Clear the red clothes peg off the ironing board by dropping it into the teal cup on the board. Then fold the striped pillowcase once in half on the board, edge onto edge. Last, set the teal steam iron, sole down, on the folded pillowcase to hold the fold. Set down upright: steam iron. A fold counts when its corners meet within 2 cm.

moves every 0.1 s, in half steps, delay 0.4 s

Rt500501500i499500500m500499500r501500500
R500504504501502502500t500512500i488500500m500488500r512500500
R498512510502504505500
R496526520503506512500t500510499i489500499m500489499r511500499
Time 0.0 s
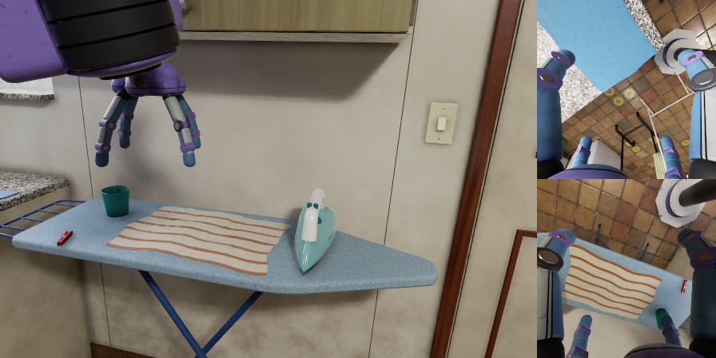C517 R441541431500600500422500562196t500390679i609500679m500609679r391500679 L220535463500600500599500488195t500610679i610500679m500390679r390500679

R491540533506510519500t500506499i490500499m500490499r510500499
R487548541509514525500t500505500i489500500m500489500r511500500
R485552544510518526500t500506500i488500500m500488500r512500500
R485552544509520529500t500507500i487500500m500487500r513500500
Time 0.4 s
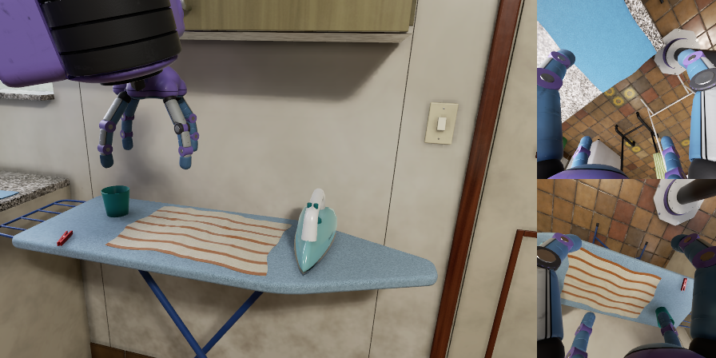C517 R440543432497600501423497564177t500402679i598500679m500598679r402500679 L220535463500600500599500488195t500610679i610500679m500390679r390500679

R483548545509520529500t500508500i488500500m500488500r512500500
R484544542508520527500t500508500i488500500m500488500r512500500
R485542540507522525500t500509500i488500500m500488500r512500500
R484540538507522525500t500509500i488500500m500488500r512500500
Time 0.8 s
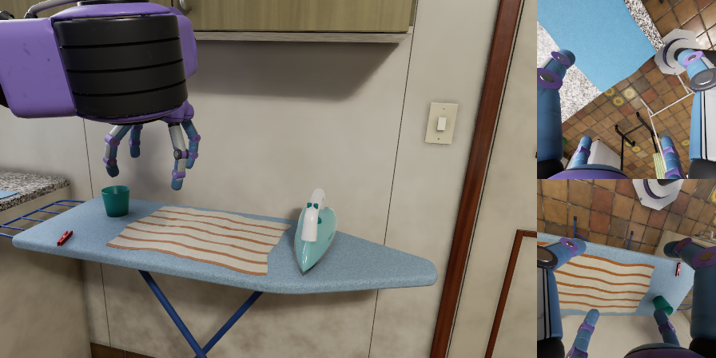C517 R437553441480598508433480571156t500409679i585500679m500585679r415500679 L220535463500600500599500488195t500610679i610500679m500390679r390500679

R483538536508522527500t500510500i488500500m500488500r512500500
R484538533508524527500t500510500i488500500m500488500r512500500
R483536532507524525500t500512500i488500500m500488500r512500500
R481532530507524525500t500512500i488500500m500488500r512500500
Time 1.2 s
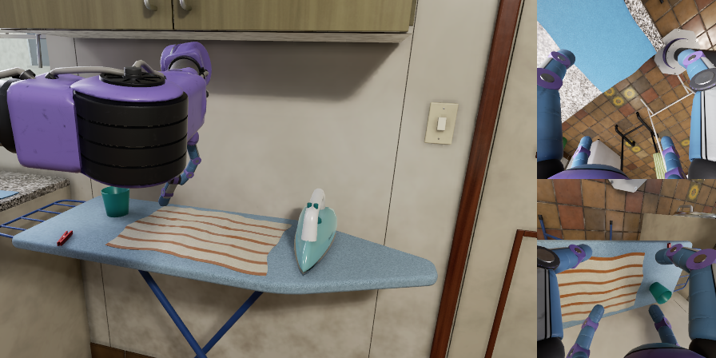C517 R433563449462591517451464579130t500420679i570500679m500570679r430500679 L220535463500600500599500488195t500610679i610500679m500390679r390500679

R481530530505524526500t500512500i488500500m500488500r512500500
R480528529505524526500t500512500i488500500m500488500r512500500
R476526526506524528500t500512500i495500500m500495500r505500500
R476526524506524528500t500512500i495500500m500495500r505500500
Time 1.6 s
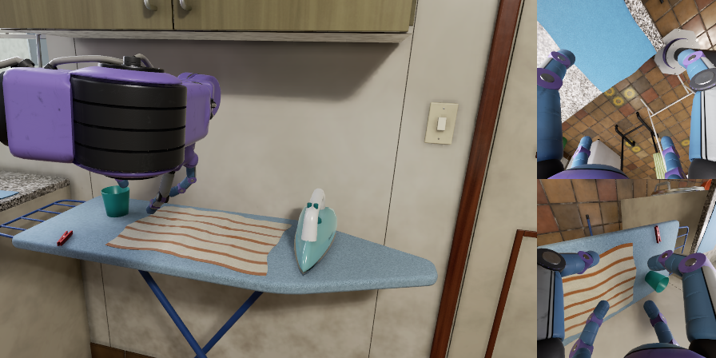C517 R429570456449581528473453584102t500434679i556500679m500556679r444500679 L220535463500600500599500488195t500610679i610500679m500390679r390500679

R473524523505524526500t500512500i497500500m500497500r503500500
R468520521505524526500t500503499i492500498m500492498r508500498
R464518518505524526500t500510496i480500493m500480493r520500493
R461514515505524526500t500504499i495500498m500495498r505500498
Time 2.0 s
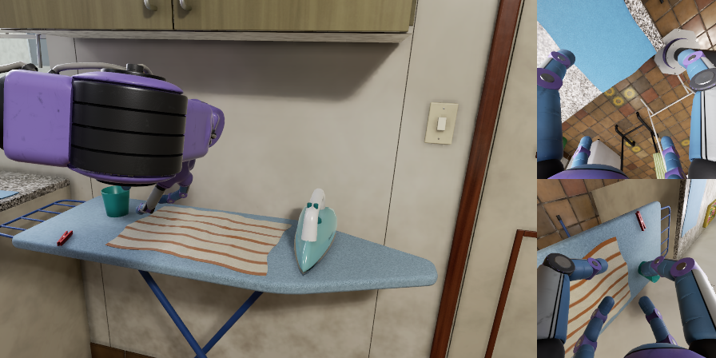C517 R424576462440569540498448585075t500449679i544500679m500544679r456500679 L220535463500600500599500488195t500610679i610500679m500390679r390500679

R460512513505524526500t500510497i491500496m500491496r509500496
R457508512504522524500t500498502i511500504m500511504r489500504
R456504509503522523500
R457502506503524521500t500495503
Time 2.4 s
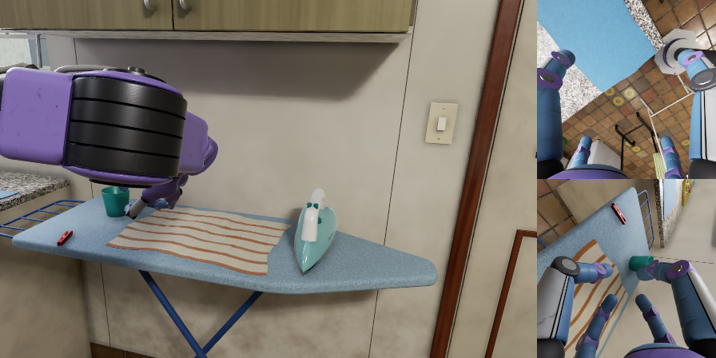C517 R417580467436555553523447582051t500460676i531500675m500531675r469500675 L220535463500600500599500488195t500610679i610500679m500390679r390500679

R455502507501528522500
R454500505500530520500
R455498503497532519500
R458496499494532516500
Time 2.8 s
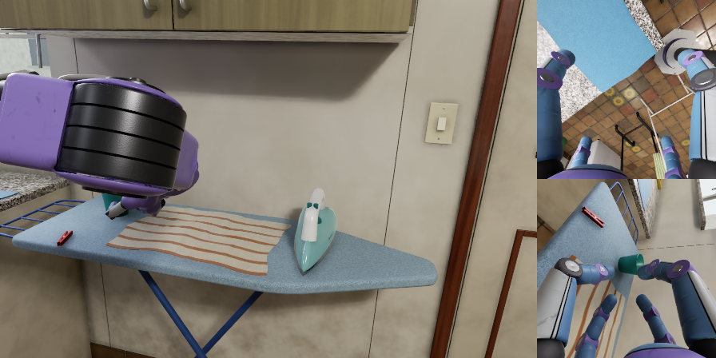C517 R408580470437542565546452575058t500461678i538500678m500539678r461500678 L220535463500600500599500488195t500610679i610500679m500390679r390500679

R463496497489532516500
R472496495486532513500
R479500492483530510500
R481502491480530509500
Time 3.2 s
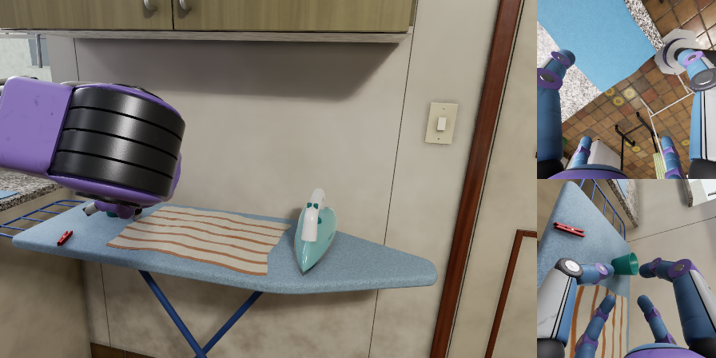C517 R399580471448534578568461562062t500459679i540500679m500541679r460500679 L220535463500600500599500488195t500610679i610500679m500390679r390500679

R483504492476528511500
R482504493474524510500
R481506497472520510500
R475508498466520513500
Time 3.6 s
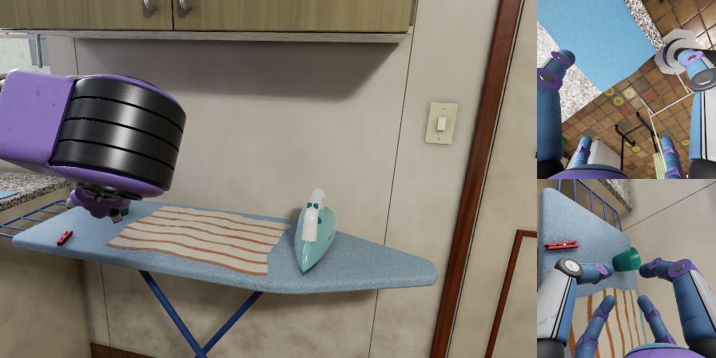C517 R394580470463539584584474548062t500459679i541500679m500541679r459500679 L220535463500600500599500488195t500610679i610500679m500390679r390500679

R459508496460514518500
R440508494456508524500
R434506499457504526500
R435504507461504526500
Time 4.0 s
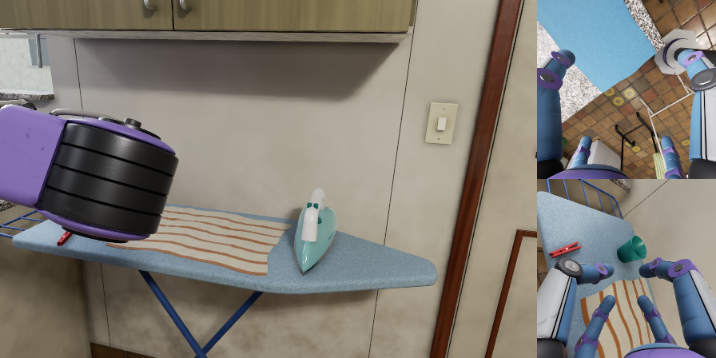C517 R395580469475549584592486536062t500459679i541500679m500541679r459500679 L220535463500600500599500488195t500610679i610500679m500390679r390500679

R443504515465504524500
R450508520466506522500
R459514525469508518500
R464520527471512513500
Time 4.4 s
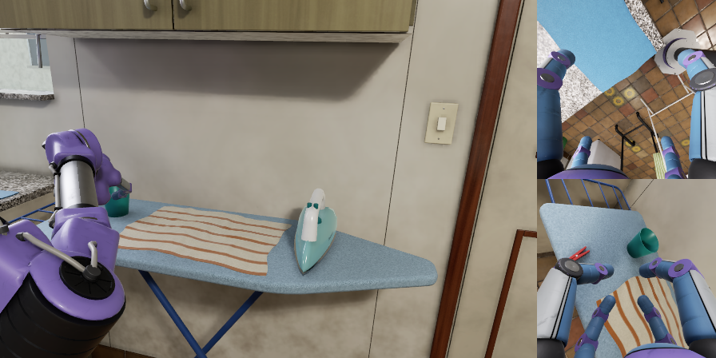C517 R390582469476562574596503529062t500459679i541500679m500541679r459500679 L220535463500600500599500488195t500610679i610500679m500390679r390500679

R466524526472514510500
R463528525471514509500
R459532525468514508500
R457528521472514506500
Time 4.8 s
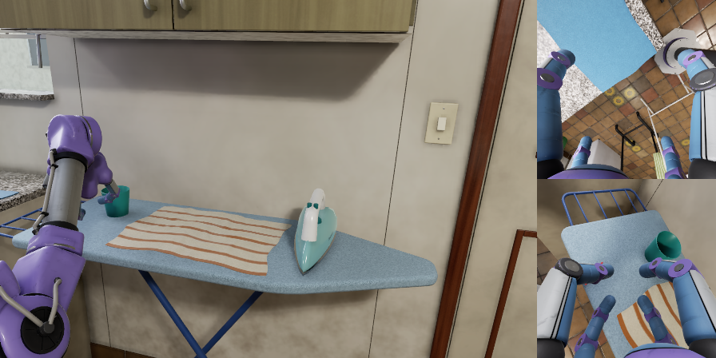C517 R380585473468573561595522522062t500459679i541500679m500541679r459500679 L220535463500600500599500488195t500610679i610500679m500390679r390500679

R473516512481510502500
hold
R502502499
hold
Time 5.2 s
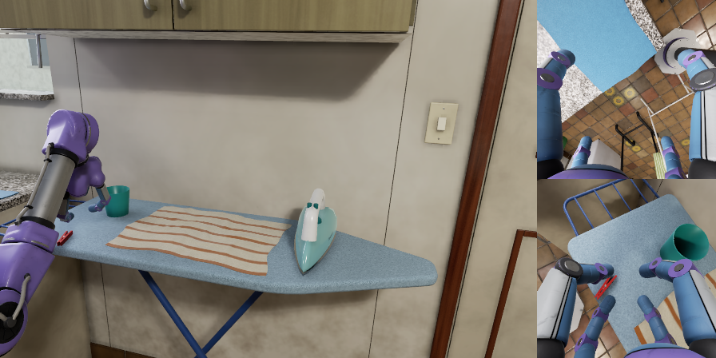C517 R371591478468582547594533508062t500459679i541500679m500541679r459500679 L220535463500600500599500488195t500610679i610500679m500390679r390500679

hold
R496502502
R476510506489504500500
R456518509478508501500
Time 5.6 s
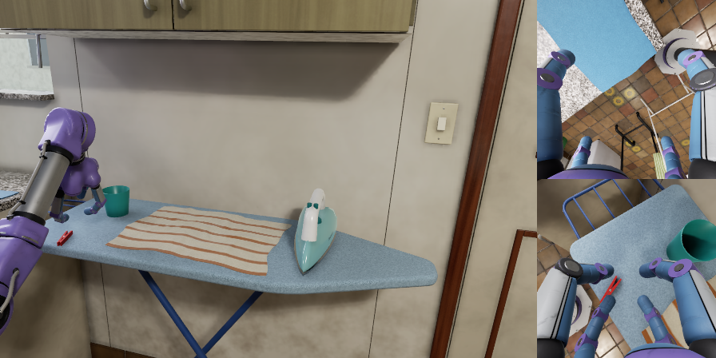C517 R368592478469584544594533503062t500459679i541500679m500541679r459500679 L220535463500600500599500488195t500610679i610500679m500390679r390500679

R456516509478508501500
R469508505486506498500
R486502502
R496500502497500499500
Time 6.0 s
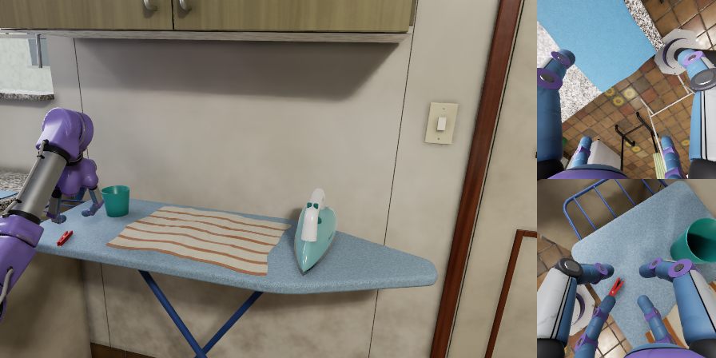C517 R365594479469586540594534500062t500459679i541500679m500541679r459500679 L220535463500600500599500488195t500610679i610500679m500390679r390500679

R500500500
hold
R500504500
R501522502502502499500
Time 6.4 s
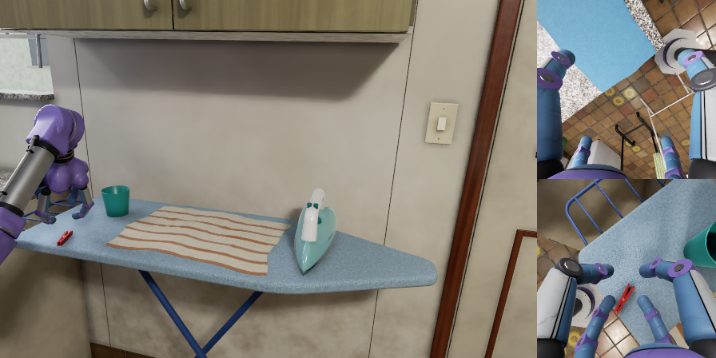C517 R360596480471590533594532493062t500459679i541500679m500541679r459500679 L220535463500600500599500488195t500610679i610500679m500390679r390500679

R501540502503502497500
R498546501
R498542501
R500534500502500499500
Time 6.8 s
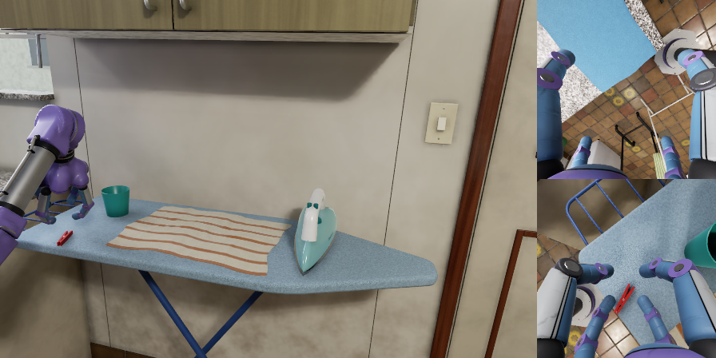C517 R360596480471590533594532493062t500459679i541500679m500541679r459500679 L220535463500600500599500488195t500610679i610500679m500390679r390500679

R500524500t500506500i495500500m500495500r505500500
R501516497t500512500i489500500m500489500r511500500
Rt500512500i488500500m500488500r512500500
R503504497t500513500i488500500m500488500r512500500
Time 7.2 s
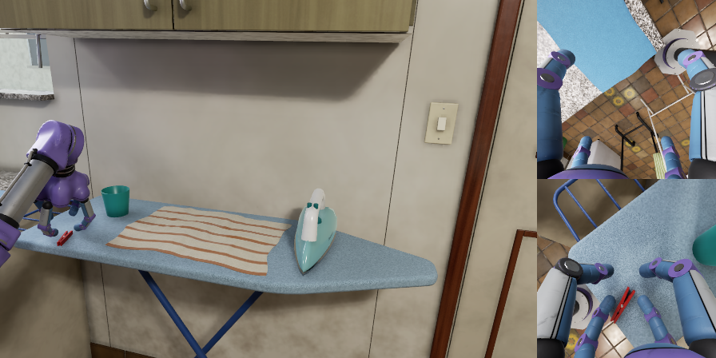C517 R360606480473590534595531493062t500459679i541500679m500541679r459500679 L220535463500600500599500488195t500610679i610500679m500390679r390500679

R505504496t500513500i488500500m500488500r512500500
R505504496t500506500i488500500m500488500r512500500
R504504494t500506500i494500500m500494500r506500500
R504504494t500501499i497500499m499498499r502501499
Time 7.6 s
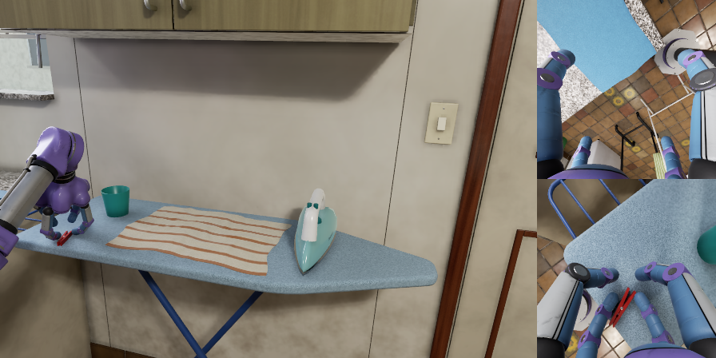C517 R360608480473590534595531493040t500471679i531500679m500530679r469500679 L220535463500600500599500488195t500610679i610500679m500390679r390500679

Rt500504498i496500497m498495497r505501497
R503504497t500505497i494500496m498492495r507502495
Rt500504498
Rr507502497
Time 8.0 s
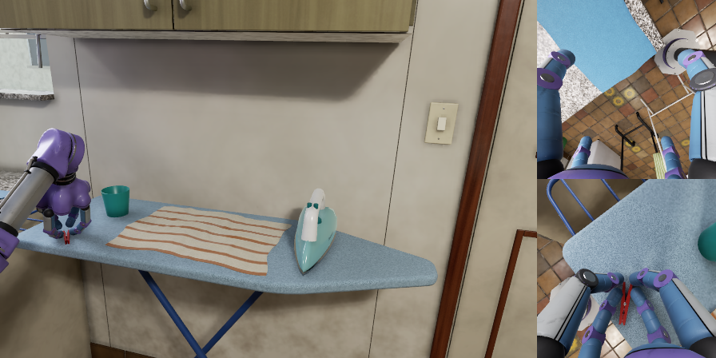C517 R361609479473590534595531493020t500481679i519500679m502521680r479498680 L220535463500600500599500488195t500610679i610500679m500390679r390500679

hold
Rm496495498
hold
hold
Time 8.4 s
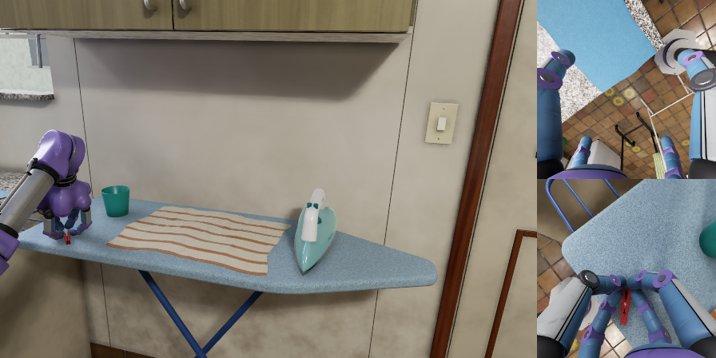C517 R361610478473590534595531493013t500486676i514500676m504518677r481497677 L220535463500600500599500488195t500610679i610500679m500390679r390500679

R501480502499500503500
R503460503500498504500
R509448511504494509500
R513442525510490517500
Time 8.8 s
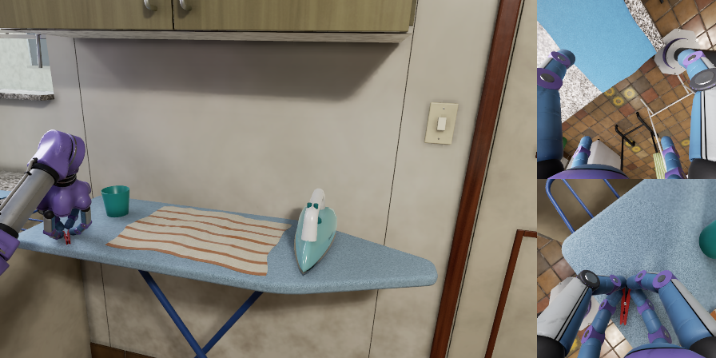C517 R361610478473590534595531493012t500486676i514500675m504518678r481497678 L220535463500600500599500488195t500610679i610500679m500390679r390500679

R518436536515488524500
R522432540520486526500
R524428544523484527500
R525432546524484529500
